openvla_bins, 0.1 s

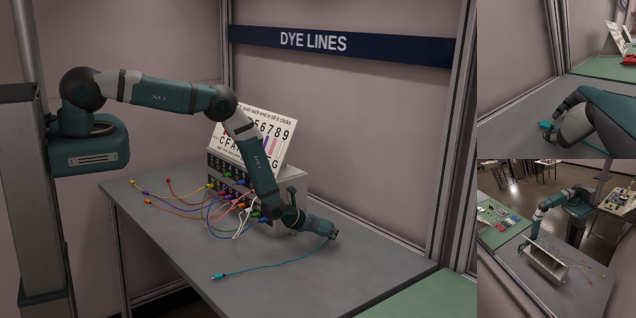R 286 238 1428, 40 41 82, 83 20 -51, 14, tips 15 27 125, 16 67 125, 7 44 74. Base. Camera 737, -1 -94 -34

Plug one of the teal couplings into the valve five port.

131 131 131 129 127 128 17 128 130 128 128 126 128 128 128 128 128 128 128
